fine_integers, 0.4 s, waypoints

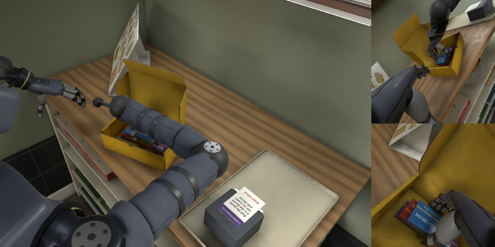R 568 22 937, 5 1 -100, 99 8 5, 68, tips 16 3 124, 21 86 126, 4 86 125, -13 86 122, -27 84 109. L 449 247 1024, 12 -13 -98, -63 76 -18, 96, tips 15 24 116, 22 -118 116, 4 -119 118, -12 -119 114, -28 -114 95. Base. Camera -72 -450 1653, 69 31 -66, 44 -90 3
56850,2166,93710,21020,22877,666,6796,1558,281,12448,2129,8596,12562,438,8558,12540,-1272,8564,12153,-2683,8351,10947,44923,24743,102371,-10437,28835,-2517,9600,1509,2446,11632,2154,-11830,11643,398,-11865,11775,-1230,-11945,11384,-2752,-11372,9529,0,0,0

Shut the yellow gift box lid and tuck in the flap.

56609,2118,94193,21117,22786,527,6435,1492,642,12450,2125,8686,12557,443,8650,12539,-1268,8664,12147,-2711,8592,10929,44924,24737,102370,-10437,28835,-2517,9600,1505,2447,11632,2149,-11814,11650,401,-11824,11826,-1233,-12009,11346,-2777,-11498,9360,6,0,-2
